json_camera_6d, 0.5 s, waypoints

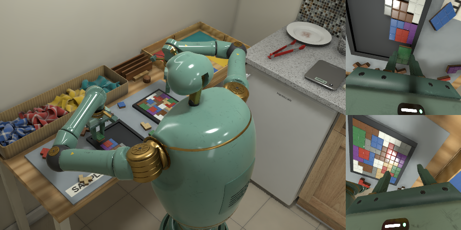R -21 -144 1844, -8 74 67, 9 -66 75, 72. L -315 82 1601, -8 74 66, -68 45 -58, 31. Base. Camera 1215, 9 -74 -67
{"right": {"position": [-0.021, -0.144, 1.844], "rotation": [-0.993, -0.119, 0.008, 0.085, -0.660, 0.746], "gripper": 0.072}, "left": {"position": [-0.315, 0.082, 1.601], "rotation": [0.733, 0.495, -0.467, -0.676, 0.449, -0.584], "gripper": 0.031}, "base": [0.000, 0.000, 0.000]}

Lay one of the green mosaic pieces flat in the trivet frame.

{"right": {"position": [-0.021, -0.144, 1.844], "rotation": [-0.993, -0.119, 0.008, 0.085, -0.660, 0.747], "gripper": 0.072}, "left": {"position": [-0.315, 0.087, 1.607], "rotation": [0.731, 0.504, -0.460, -0.677, 0.451, -0.581], "gripper": 0.028}, "base": [0.000, 0.000, 0.000]}
